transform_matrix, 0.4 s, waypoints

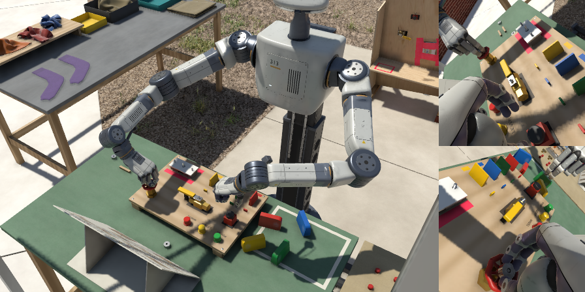R 607 -295 957, 0 -1 -100, -21 98 -1, 13, tips 15 33 124, 24 63 125, 6 61 125, -10 40 61, -21 40 55. L 550 30 992, 0 -1 -100, 0 100 -1, 41, tips 15 -19 124, 24 -75 126, 7 -74 125, -10 -40 66, -22 -39 60. Base. Camera 1294 532 2013, -61 -44 -65, -57 82 -3
right matrix: -0.978 -0.211 0.004 0.607 -0.211 0.978 -0.009 -0.295 -0.002 -0.009 -1.000 0.957; gripper: 0.013; thumb: 0.015 0.033 0.124; index: 0.024 0.063 0.125; middle: 0.006 0.061 0.125; ring: -0.010 0.040 0.061; little: -0.021 0.040 0.055
left matrix: -1.000 -0.001 0.000 0.550 -0.001 1.000 -0.008 0.030 0.000 -0.008 -1.000 0.992; gripper: 0.041; thumb: 0.015 -0.019 0.124; index: 0.024 -0.075 0.126; middle: 0.007 -0.074 0.125; ring: -0.010 -0.040 0.066; little: -0.022 -0.039 0.060
base: 0.000 0.000 0.000

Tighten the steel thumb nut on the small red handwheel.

right matrix: -0.815 0.579 0.003 0.605 0.579 0.815 0.000 -0.294 -0.003 0.002 -1.000 0.957; gripper: 0.000; thumb: 0.017 0.051 0.118; index: 0.022 0.053 0.122; middle: 0.006 0.053 0.121; ring: -0.010 0.041 0.058; little: -0.021 0.040 0.052
left matrix: -1.000 -0.001 -0.001 0.551 -0.001 1.000 -0.007 0.030 0.001 -0.007 -1.000 0.992; index: 0.024 -0.075 0.125; little: -0.021 -0.039 0.060
